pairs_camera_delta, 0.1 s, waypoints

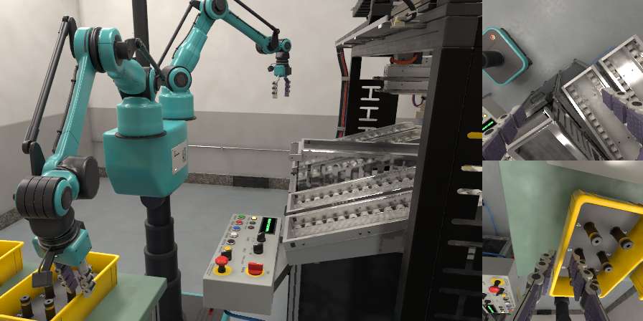R -333 258 735, -6 78 62, -97 -20 14, 26. L 207 -327 1855, -1 96 26, 57 -21 79, 116. Camera 1404, 1 -96 -27

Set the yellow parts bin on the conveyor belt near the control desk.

R: position x=+1 y=+23 z=+42 rotation rx=-0.1 ry=+1.3 rz=+0.1 | L: position x=-1 y=+0 z=-1
